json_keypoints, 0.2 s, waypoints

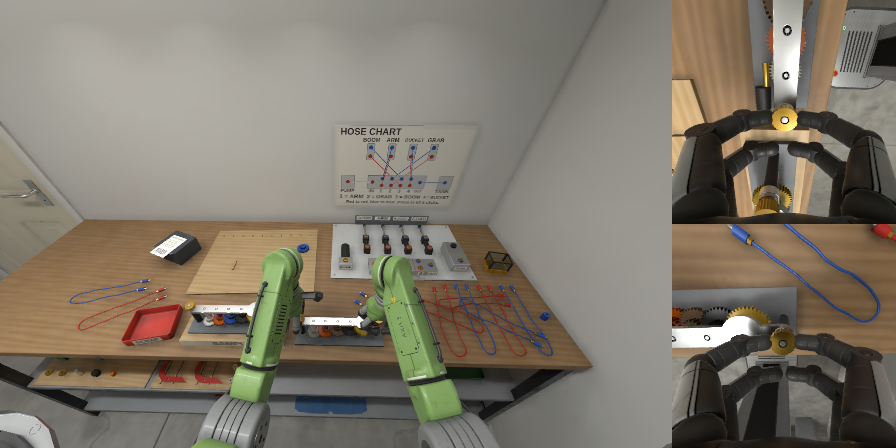R 468 -114 85, 0 0 -100, 1 -100 0, 19, tips 19 -18 130, 18 17 131, -18 9 127, -18 -9 127. L 484 140 85, 1 0 -100, -100 -1 -1, 20, tips 19 19 130, 18 -18 131, -18 -13 129, -18 12 129. Base. Camera 119 2 764, 77 3 -63, 3 -100 0
{"right": {"points": [467.8, -114.7, 204.6, 467.5, -94.9, 84.7, 467.9, -134.0, 84.6], "thumb": [19.1, -18.1, 130.1], "index": [18.4, 17.0, 130.8], "middle": [-18.4, 8.8, 127.2], "ring": [-18.4, -9.3, 127.2]}, "left": {"points": [483.2, 140.2, 204.6, 463.8, 140.2, 84.5, 504.0, 140.7, 84.7], "thumb": [18.5, 18.5, 130.4], "index": [18.4, -17.7, 131.2], "middle": [-18.4, -12.6, 129.3], "ring": [-18.4, 12.0, 129.3]}, "base": [0.0, 0.0, 0.000]}

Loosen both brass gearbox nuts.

{"right": {"points": [471.1, -122.6, 205.1, 465.2, -111.6, 85.1, 476.6, -133.3, 85.0], "thumb": [18.9, -13.1, 127.4], "index": [18.4, 7.3, 126.2], "middle": [-18.4, 8.2, 126.9], "ring": [-18.4, -8.4, 126.9]}, "left": {"points": [475.4, 137.6, 204.0, 464.7, 132.2, 83.9, 487.1, 143.9, 84.1], "thumb": [18.5, 14.5, 128.4], "index": [18.4, -11.7, 128.2], "middle": [-18.4, -11.6, 128.3], "ring": [-18.4, 11.0, 128.3]}, "base": [0.1, 0.0, 0.000]}
